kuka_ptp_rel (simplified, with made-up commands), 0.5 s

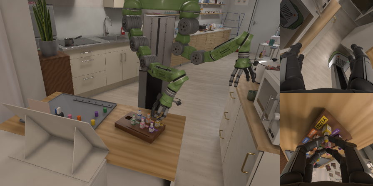R joints -30 46 0 52 106 136 142, 590 -9 101, 5 -41 -91, 98 20 -4, 10, tips 19 -13 147, 18 13 146, -18 6 146, -18 -7 146. L joints 45 -16 84 61 69 -158 140, 391 510 253, 15 15 -98, 46 -89 -6, 126, tips 18 74 147, 18 -74 147, -18 -74 147, -18 74 147. Torso joints 805. Base. Camera 1491 -75 672, -90 -3 -43, -5 100 4

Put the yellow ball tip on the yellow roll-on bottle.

R: PTP_REL {A1 -0.06, A2 0.39, A3 -0.55, A4 -0.53, A5 0.85, A6 -1.09, A7 1.09}
R: GRIP(0.0)
L: PTP_REL {A1 -0.03, A2 0.12, A3 -0.10, A4 -0.05, A5 -0.05, A6 0.03, A7 -0.01}
